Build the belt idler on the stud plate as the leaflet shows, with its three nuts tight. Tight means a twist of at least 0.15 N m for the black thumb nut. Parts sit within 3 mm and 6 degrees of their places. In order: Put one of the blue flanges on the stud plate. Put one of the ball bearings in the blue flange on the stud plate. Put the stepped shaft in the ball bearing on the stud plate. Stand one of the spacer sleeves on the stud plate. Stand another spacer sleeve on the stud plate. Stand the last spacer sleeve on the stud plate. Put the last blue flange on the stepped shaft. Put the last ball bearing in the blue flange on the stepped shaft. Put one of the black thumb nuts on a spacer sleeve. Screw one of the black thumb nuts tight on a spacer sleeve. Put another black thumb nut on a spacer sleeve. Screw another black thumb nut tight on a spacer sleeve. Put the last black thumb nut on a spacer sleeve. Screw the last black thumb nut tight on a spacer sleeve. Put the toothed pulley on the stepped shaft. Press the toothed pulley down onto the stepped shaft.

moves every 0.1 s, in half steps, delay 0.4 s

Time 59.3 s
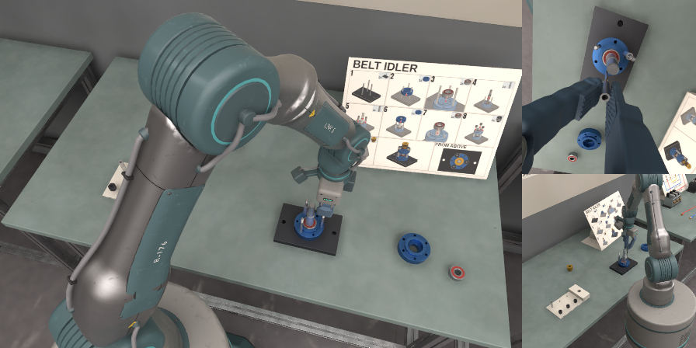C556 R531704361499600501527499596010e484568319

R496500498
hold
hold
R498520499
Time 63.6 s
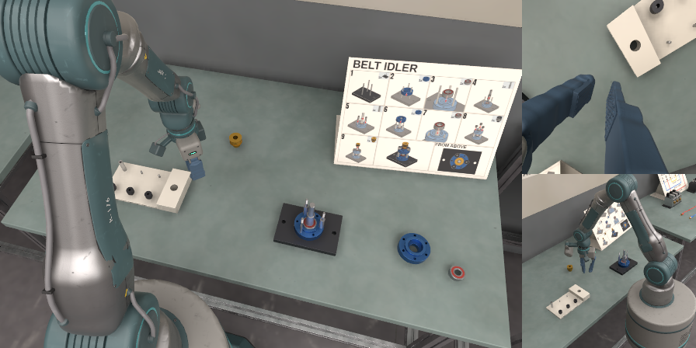C556 R448706393501600500457500590021e443565336

R377520546502470501500
R379524545502472501500
R394530539501480503500
R414534534
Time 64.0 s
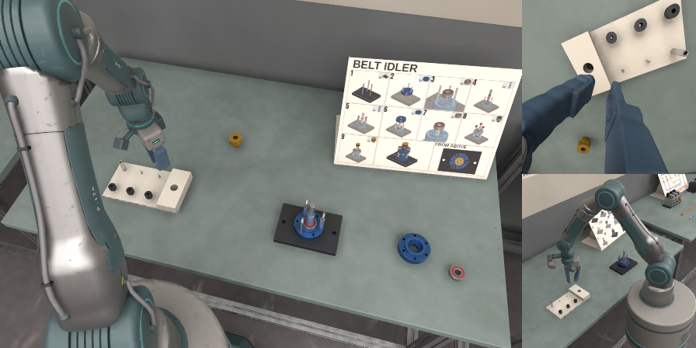C556 R423709402501600500438501579021e430570343

R447534521
R473530509
R493518501
hold
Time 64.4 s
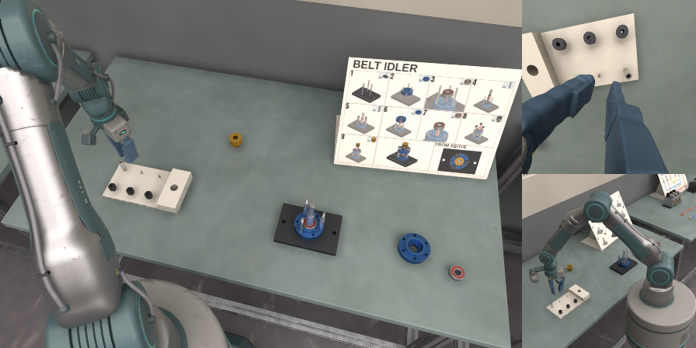C556 R398714411501600499425501566021e417579350

hold
hold
hold
hold
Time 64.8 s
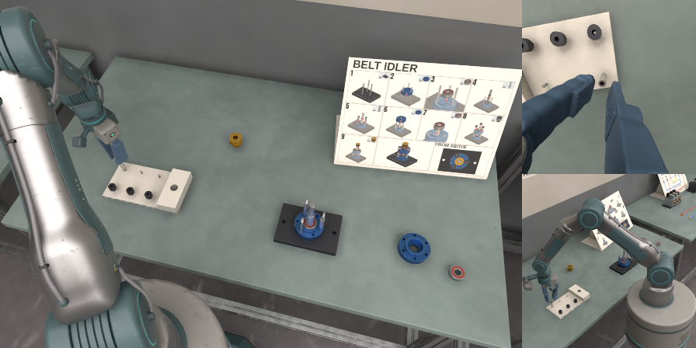C556 R391720414501600499425501566021e412585354

R504496497
hold
R504496497
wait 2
R502522496
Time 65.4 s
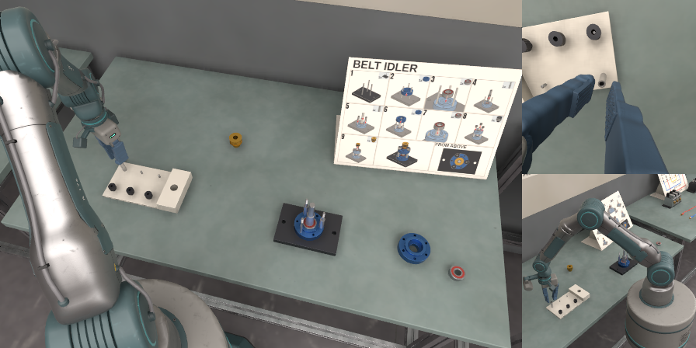C556 R391720414500600500425500566021e412585354

R503544495
R504548493
R505532494
R505514494
hold
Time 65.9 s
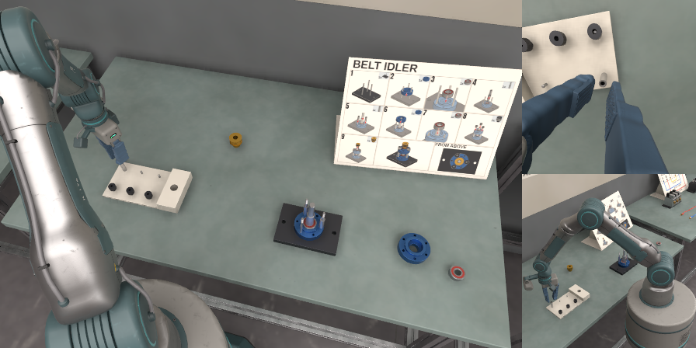C556 R391721414500600500425500566021e412585354

R501498498
hold
hold
R501496498502500501486
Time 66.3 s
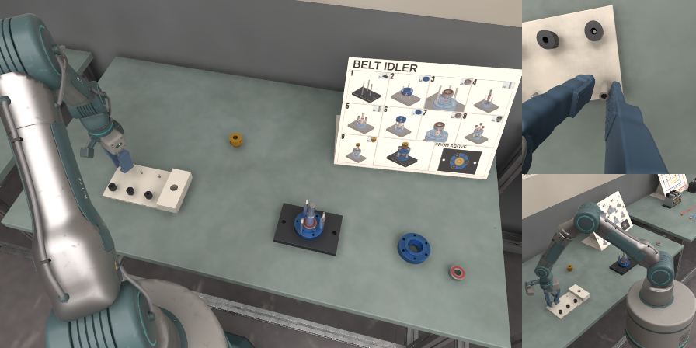C556 R392729413500600500425500566021e411590358

hold
hold
hold
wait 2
R504482496
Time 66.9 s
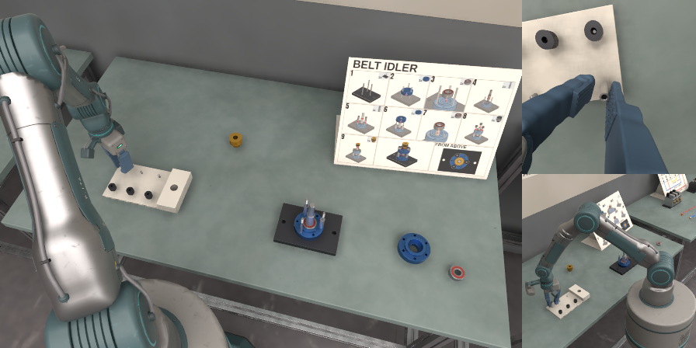C556 R392729413500600500425500566016e411589358

R512456493
R541438480
R582438460498502499500
R608450448498504499500
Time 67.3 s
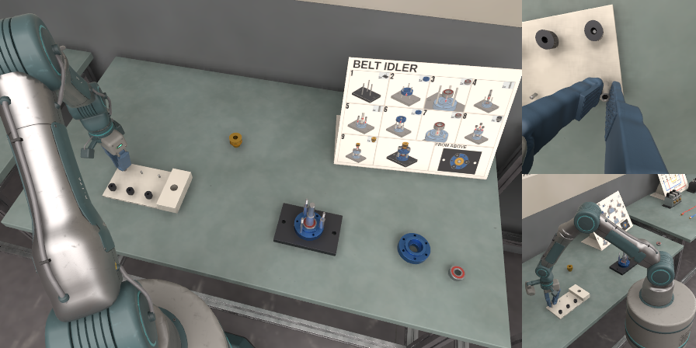C556 R392729413500600500425500566010e411589358

R620460443
R622466442
R625470441498502499500
R625472441499504497500
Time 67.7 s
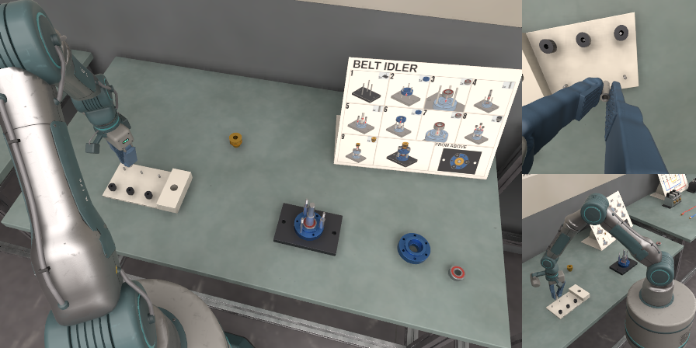C556 R403719409499600501425499566010e417581352

R625474441499504497500
R625474441
R625474441498502499500
R625474441498504499500
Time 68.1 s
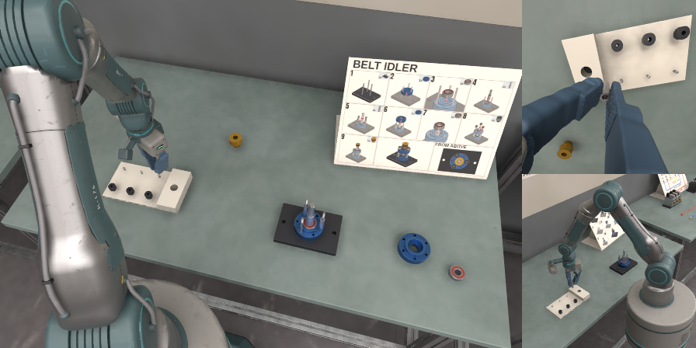C556 R427712398499600501426499568010e431571344

R625476441
R625476441499502497500
R625474441499502497500
R625474441499504497500
